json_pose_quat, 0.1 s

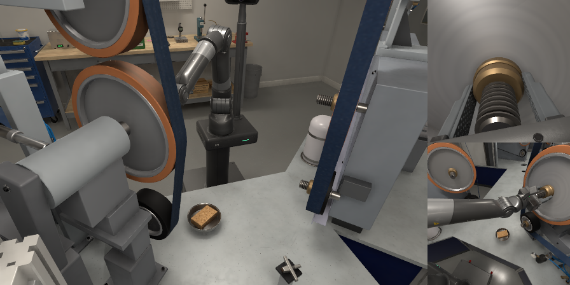R 656 -473 570, 73 -68 0, -66 -72 -22, 61. Camera 1357 -453 938, -80 25 -55, 29 96 1
{"arm": {"position": [0.656, -0.473, 0.570], "rotation": [0.185, 0.628, -0.328, 0.681], "gripper": 0.061}}

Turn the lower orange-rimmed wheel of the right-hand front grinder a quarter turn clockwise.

{"arm": {"position": [0.656, -0.474, 0.571], "rotation": [0.098, 0.582, -0.400, 0.701], "gripper": 0.051}}
